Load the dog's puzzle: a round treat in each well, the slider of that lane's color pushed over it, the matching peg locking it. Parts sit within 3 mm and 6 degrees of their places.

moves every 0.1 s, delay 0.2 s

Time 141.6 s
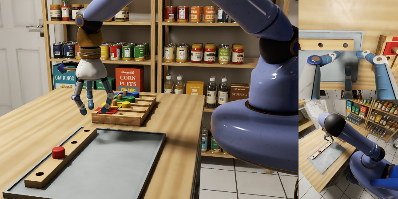C515 R458569477500600500566500575047t500468647i528516647m472516646e523473442

R484500449
R483501450
R484501452
R486502459
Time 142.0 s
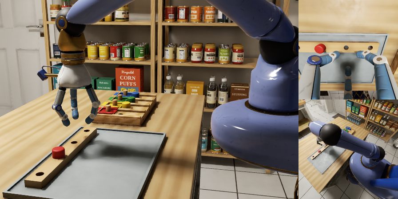C515 R451569455500600500566499575047t500468647i528516647m472516646e524478433

R489502467
R492502474
R495502481
R498502490
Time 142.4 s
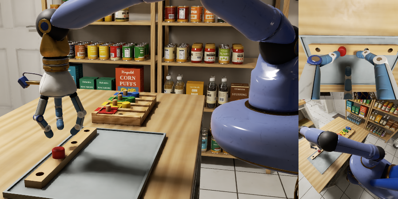C515 R446570440500600500566500575047t500468647i528516647m472516646e523483429

R499500497
hold
hold
R500500500
hold
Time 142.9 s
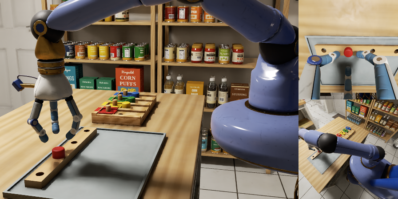C515 R446570437500600500566500575047t500468647i528516647m472516646e522484428

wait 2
R501510501
R501520501
R500523500
R500519500t500503500i497499500m502499500
